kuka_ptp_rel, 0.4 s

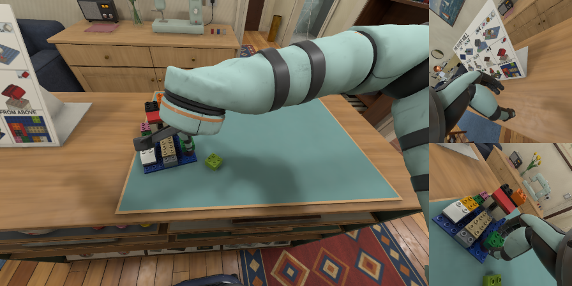R joints 125 47 -83 118 -138 97 -118, 498 5 58, -1 -3 -100, 98 17 -2, 27, tips 12 20 105, 18 59 105, 4 60 105. L joints 153 104 -103 136 130 -125 139, 437 322 151, 0 0 -100, -77 -64 0, 44, tips 12 -11 104, 18 -67 105, 3 -67 105. Torso joints 106. Base. Head -9 32. Camera 250 -12 347, 63 -13 -77, -14 -99 5

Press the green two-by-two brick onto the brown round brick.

R: PTP_REL {A1 -0.17, A2 -0.28, A3 -0.32, A4 -0.09, A5 -0.26, A6 0.00, A7 0.13}
R: GRIP(11.9)
L: PTP_REL {A1 -0.03, A2 0.01, A3 -0.01, A4 -0.03, A5 -0.05, A6 0.05, A7 -0.06}
